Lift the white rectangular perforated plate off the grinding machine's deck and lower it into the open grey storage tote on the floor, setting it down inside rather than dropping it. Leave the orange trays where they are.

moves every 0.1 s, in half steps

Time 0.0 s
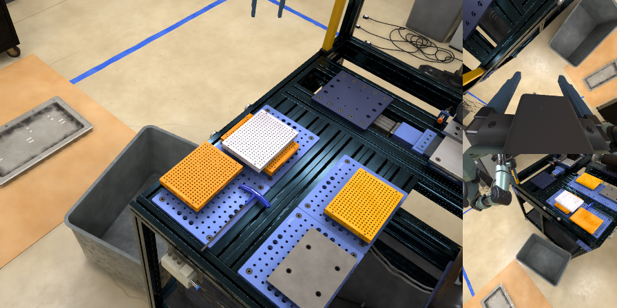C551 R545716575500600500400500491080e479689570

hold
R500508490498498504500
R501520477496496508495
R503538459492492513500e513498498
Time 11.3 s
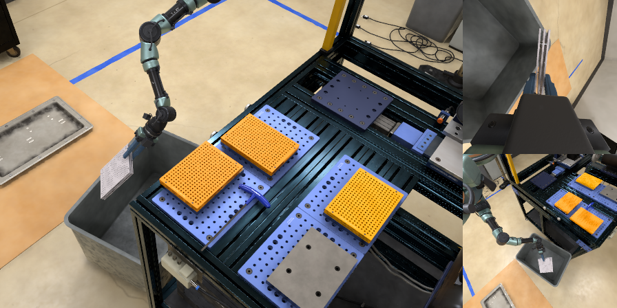C551 R423848515440575474425435486018e442755589

R500544500e500544500
R500532500e494536502
R500516500e495522503
R499502498500500500500
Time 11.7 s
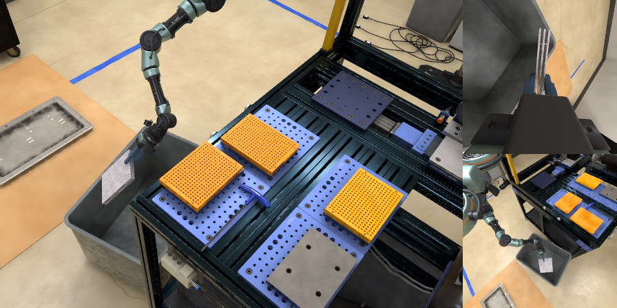C551 R423856515440575474425435486018e442763589

R500498500
hold
hold
hold
R500500500
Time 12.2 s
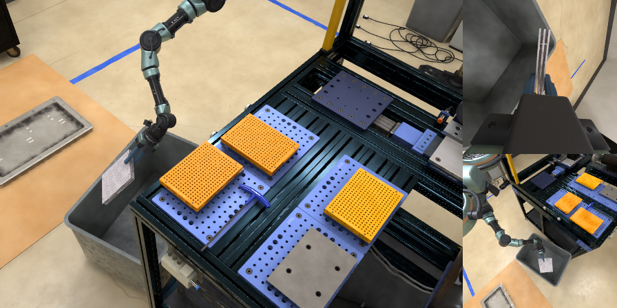C551 R423856515440576475425436486018e442763589

R500506500e500506500
R500512500e500512500
R500516500e500518500
R499522498e498524501
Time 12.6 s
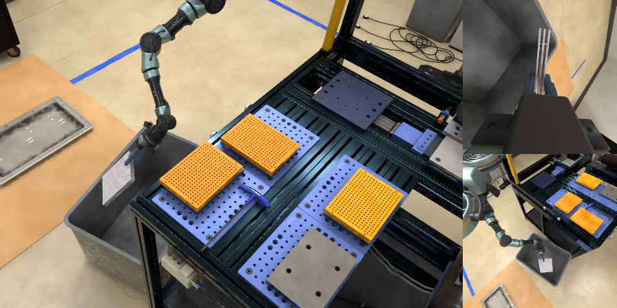C551 R423858515440576475425436486018e442766589

R500530500e498532501
R500536500e498536501
R500540500e500542500
R500546500e502546499
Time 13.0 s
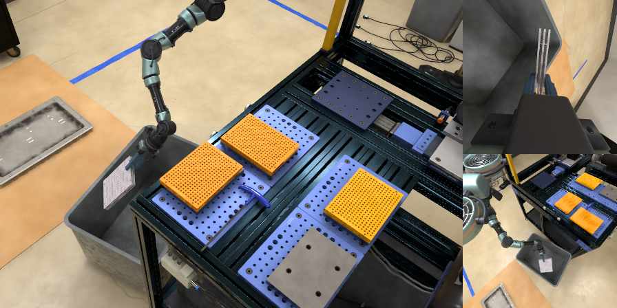C551 R423866515440576475425436486018e442774589

R500552500e504550499
R500550500e504548499
R500542500e500542500
R500540500e500542500
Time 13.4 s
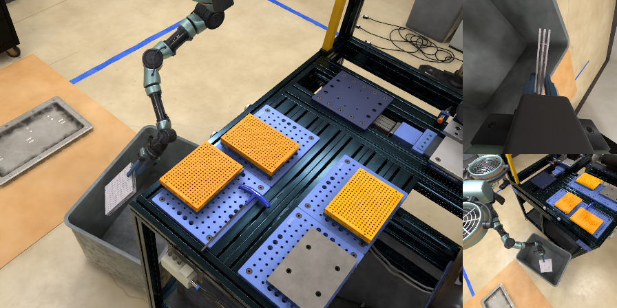C551 R423878515440576474425436486018e443785589

R500538500e498542501
R500538500e498540501
R500540500e500540500
R500540500e500542500
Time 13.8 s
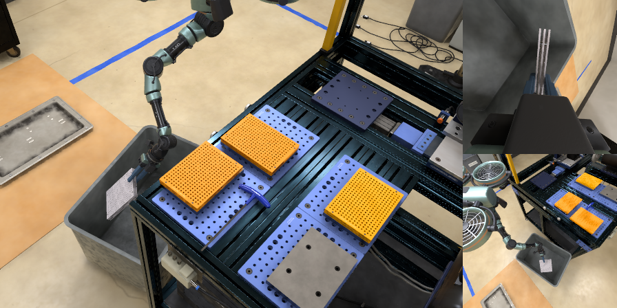C551 R423888515440576475425436486018e443794589

R500542500e500542500
R500542500e500544500
R499538498e498542501
R499540498e498542501
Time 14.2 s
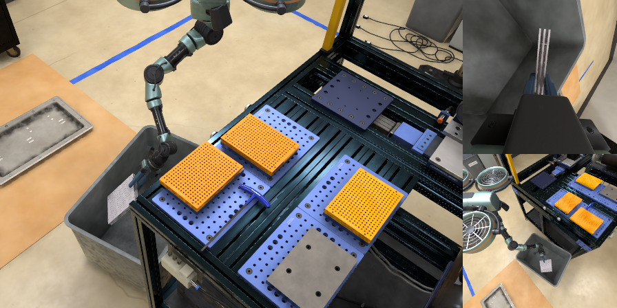C551 R423897515440576475425436486018e443804589

R500542500e500542500
R500544500e500544500
R500540500e498542501
R500540500e498542501
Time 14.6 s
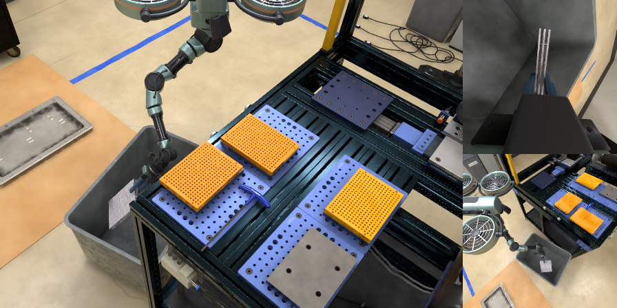C551 R423907515440576475425436486018e443814589

R500542500e500544500
R500544500e500544500
R500544500e500544500
R500542500e500544500
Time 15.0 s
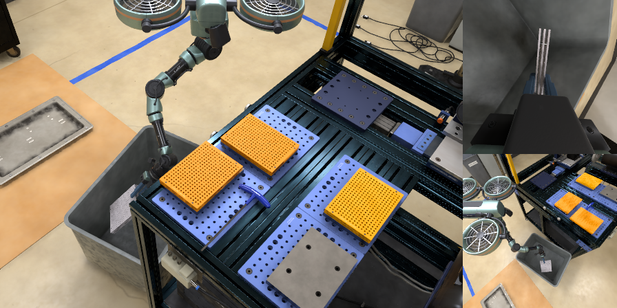C551 R423917515440576475425436486018e443824589

R500542500e500544500
R500540500e500542500
R500540500e500542500
R500540500e500542500
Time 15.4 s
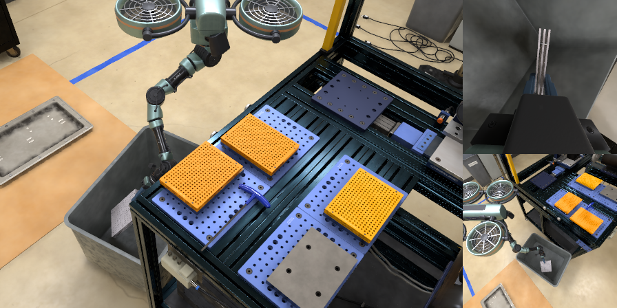C551 R423927515440576475425436486018e443834589

R500540500e498540501
R500540500e500542500
R500540500e500542500
R499540498e500542500
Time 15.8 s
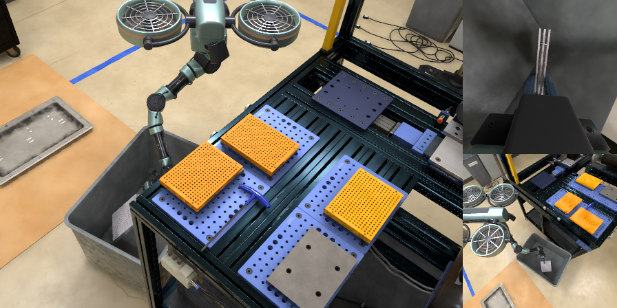C551 R423937515440576475425436486018e443843589

R499540498e500542500
R500540500e500542500
R500540500e498542501
R500540500e498542501
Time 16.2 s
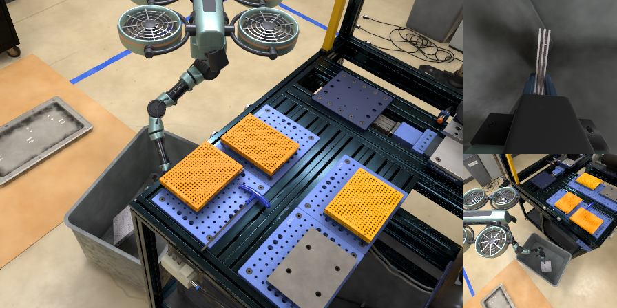C551 R423946515440576475425436486018e443853589

R500536500e498538501
R500530500e496534501
R500524500e496530501
R500520500e498524501
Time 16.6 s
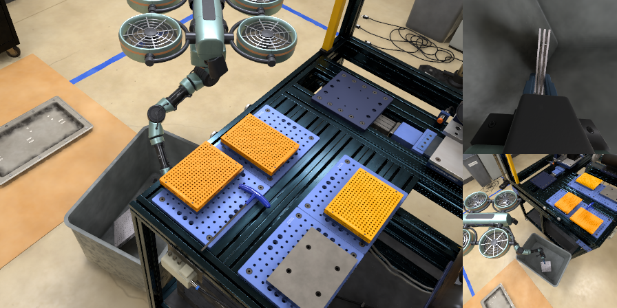C551 R423953515440576475425436486018e442861589

R502514499e502516499
R502508499
hold
hold
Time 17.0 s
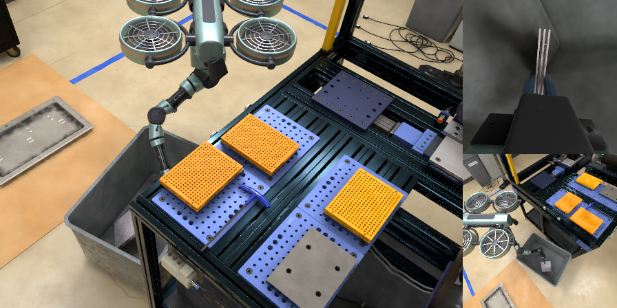C551 R423955515440576475425436486018e442863589

hold
R506510501498500501506
R511524502
R525532504
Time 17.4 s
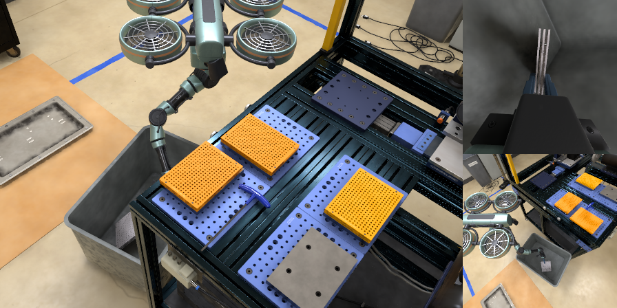C551 R424958515439575474426434486018e443865589

R538536510
R548546510500500497506
R545550508502500496506
R541554506501500494506
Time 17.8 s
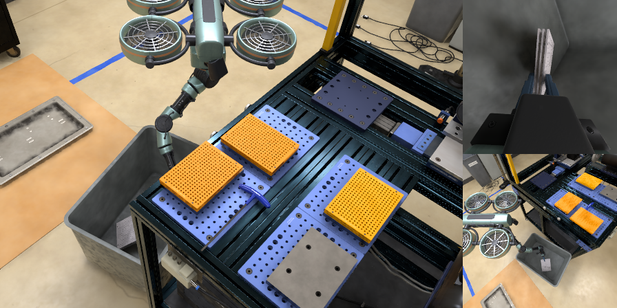C551 R434968517437573474427433486024e450872587

R535558508500500493506
R530560508500500493506e531530495
R525560507500500493506e534528493
R521554505501500494506
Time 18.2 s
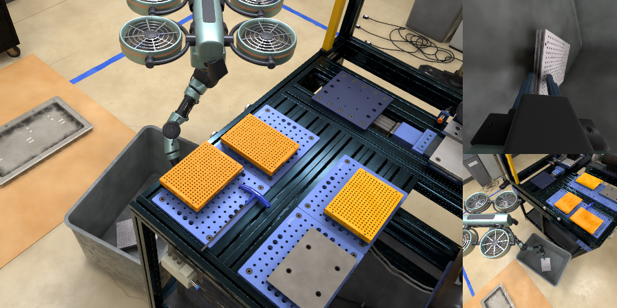C551 R440979518438574474426434486028e458879585

R516548506501500494506
R512540504
R507528500500500497506
R504514499500500500506
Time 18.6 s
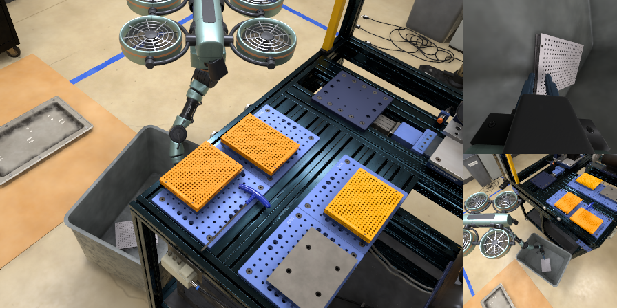C551 R442988519440576475425436485020e466885585

R502504499500500500506
R500500500500500500506
R500500500500500500506
R500500500500500500506
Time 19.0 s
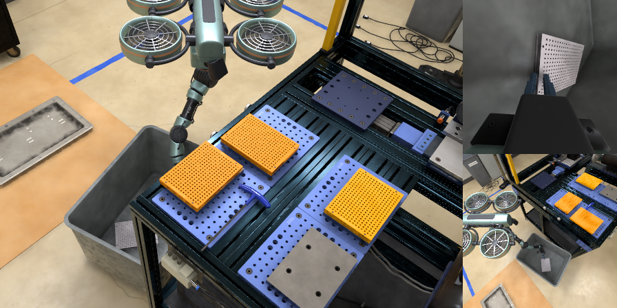C551 R442989519440576475425436486012e466885585

R500500500500500500506
R500500500500500500506
R500500500500500500506
R500500500500500500506
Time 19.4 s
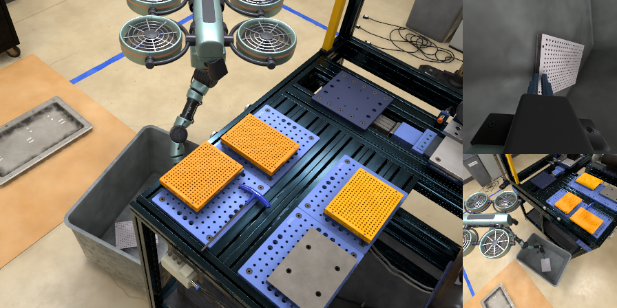C551 R443989519440576474425436486004e466885585

R500500500500500500506
R500500500500500500506
R498502501500500500506
R500502500500500500490
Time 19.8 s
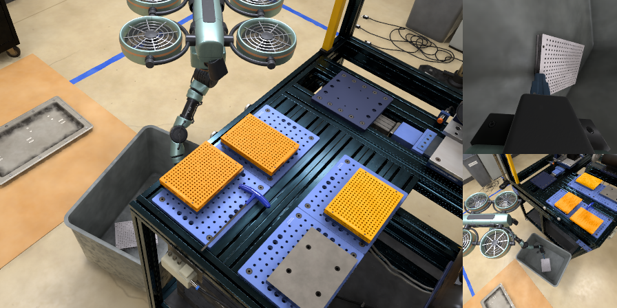C551 R443989519440576474425436486000e466885585

hold
hold
R503500500500500500536
R506498501500500500539
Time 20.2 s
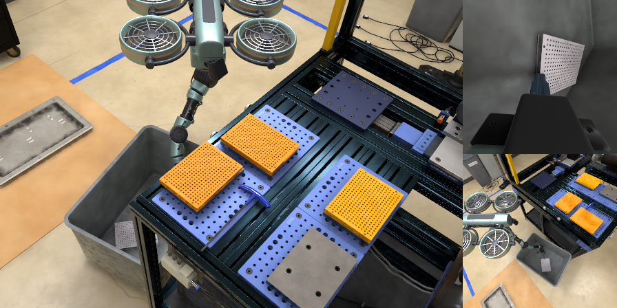C551 R443989519440576475425436486006e467885585

R516494501
R524486503500500500539
R516462501
R500434500500500500519
